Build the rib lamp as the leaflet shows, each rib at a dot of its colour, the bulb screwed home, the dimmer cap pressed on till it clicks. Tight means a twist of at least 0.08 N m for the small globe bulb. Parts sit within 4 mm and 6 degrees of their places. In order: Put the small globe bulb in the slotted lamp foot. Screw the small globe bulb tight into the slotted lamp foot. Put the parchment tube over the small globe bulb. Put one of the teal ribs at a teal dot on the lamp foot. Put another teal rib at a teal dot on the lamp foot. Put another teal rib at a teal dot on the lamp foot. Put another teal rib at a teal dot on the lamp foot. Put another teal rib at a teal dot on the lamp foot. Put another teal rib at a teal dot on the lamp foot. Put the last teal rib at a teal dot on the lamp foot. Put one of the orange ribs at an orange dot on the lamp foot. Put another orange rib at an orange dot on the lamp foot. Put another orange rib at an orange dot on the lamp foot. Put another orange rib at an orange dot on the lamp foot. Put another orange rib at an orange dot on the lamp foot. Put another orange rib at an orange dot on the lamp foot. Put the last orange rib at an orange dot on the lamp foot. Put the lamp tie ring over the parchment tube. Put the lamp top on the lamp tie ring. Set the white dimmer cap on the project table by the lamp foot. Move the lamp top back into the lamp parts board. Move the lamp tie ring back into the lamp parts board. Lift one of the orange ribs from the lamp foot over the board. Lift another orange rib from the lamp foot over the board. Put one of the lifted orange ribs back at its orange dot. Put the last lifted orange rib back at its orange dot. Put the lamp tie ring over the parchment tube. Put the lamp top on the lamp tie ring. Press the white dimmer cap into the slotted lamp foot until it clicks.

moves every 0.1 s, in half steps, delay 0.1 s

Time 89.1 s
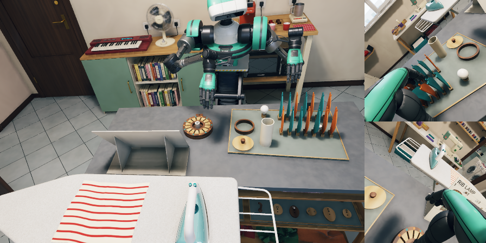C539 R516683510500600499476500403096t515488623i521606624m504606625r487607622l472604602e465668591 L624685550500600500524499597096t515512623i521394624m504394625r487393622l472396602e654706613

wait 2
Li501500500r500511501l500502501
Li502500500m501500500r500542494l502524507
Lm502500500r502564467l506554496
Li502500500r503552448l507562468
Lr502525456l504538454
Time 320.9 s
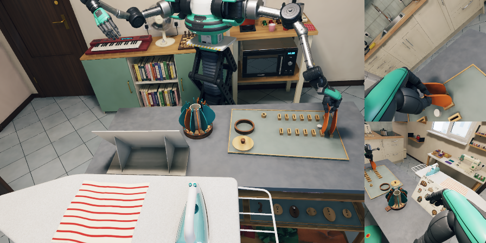C539 R401605577541591511529499404096t515488623i521606624m504606625r487607622l472604602e413611648 L654703489500600500402500519000t515459624i516444625m507457571r490460564l479461558e622613568

Lm500500497r500500497l501500497
Lm500500497r500500497
Lm500500497l500499498
L500496500
L506478500m500499498r500499498l500499499
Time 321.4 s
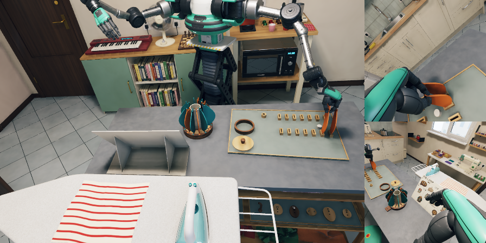C539 R401605577541591511529499404096t515488623i521606624m504606625r487607622l472604602e413611648 L654703489500600500402500519000t515459624i516445625m507456568r490460561l479461555e622613569

L510454498
L510428498
L504410498
L500396500
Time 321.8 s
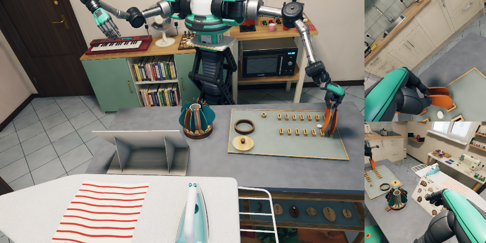C539 R401605577541591511529499404096t515488623i521606624m504606625r487607622l472604602e413611648 L655694488500600500402500519000t515459624i516445625m507455567r491459559l479460554e625612572

L499388499
L499384499501502499500
L493386502501506499500
L473404505501524499500
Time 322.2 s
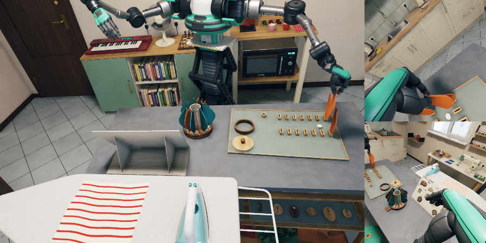C539 R401605577541591511529499404096t515488623i521606624m504606625r487607622l472604602e413611648 L655669488500600500402500520000t515459624i516445625m507455566r491459559l479460554e630611580

L455428510500542500500
L441460513500556500500
L434484514500564500500
L430498516500568500500
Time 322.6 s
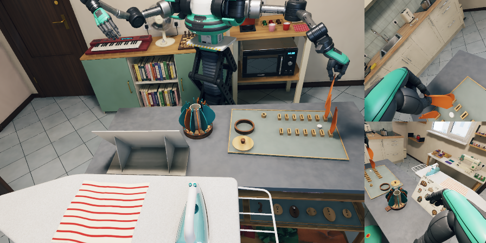C539 R401605577541591511529499404096t515488623i521606624m504606625r487607622l472604602e413611648 L648657490501600500410501544000t515459624i516445625m507455566r491459559l479460554e633612587

L430502516501568501500e515514551
L431500514501566501500
L430500513500566503500
L430500516500566503500
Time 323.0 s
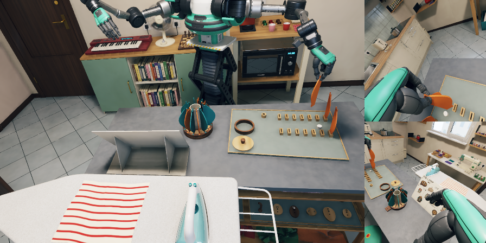C539 R401605577541591511529499404096t515488623i521606624m504606625r487607622l472604602e413611648 L632656493501600500445501583000t515459624i516445625m507455566r491459559l479460554e637614598

L430500516499568501500
L431500514499568501500e503510520
L431500514500568503500e500514508
L431500514501566501500e500512506
